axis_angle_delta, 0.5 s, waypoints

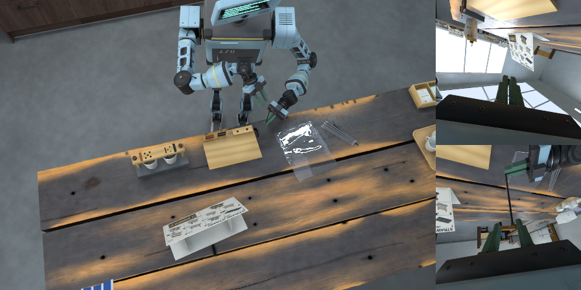R 458 130 1162, 49 49 -71, -71 70 0, 32. L 467 176 951, 74 -67 -5, 67 74 -4, 5. Base. Camera 1390 -88 2741, -40 0 -92, -1 100 0

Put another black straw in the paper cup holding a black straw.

right position: -0.1 0.1 0.1; rotation: 0.85 -0.50 -0.14 0.1
left position: 0.6 -1.4 0.6; rotation: -0.03 -0.80 -0.60 4.4; gripper: 0.0
base: 0.0 0.0 0.0
